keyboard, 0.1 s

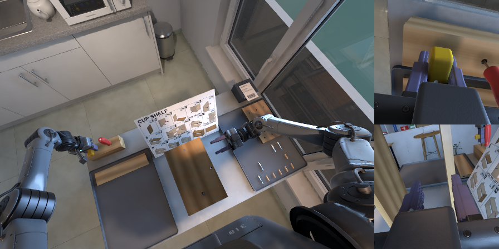R 136 764 150, -92 0 -40, -40 0 92, 43. L -509 860 157, 2 100 2, 91 -2 41, 26. Base. Camera 965, 0 94 33, 100 0 0

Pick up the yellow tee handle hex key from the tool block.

L> r11 x26
